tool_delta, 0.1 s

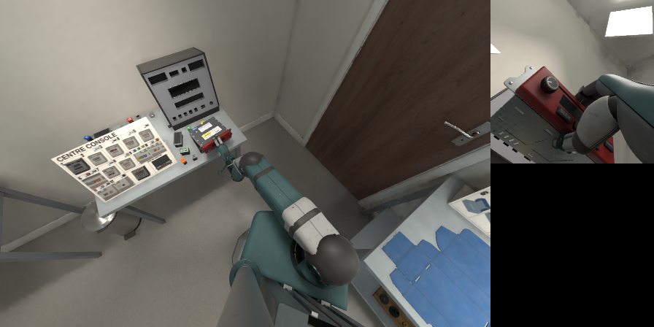R -169 760 557, -53 10 84, -5 -100 8, 44, tips 14 13 124, 21 72 125, 4 73 125. Base. Head 20 62. Camera 880, 0 88 47, 100 0 0

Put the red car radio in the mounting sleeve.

R500505499497500500485t505534492i499484496m500494498 B500500500
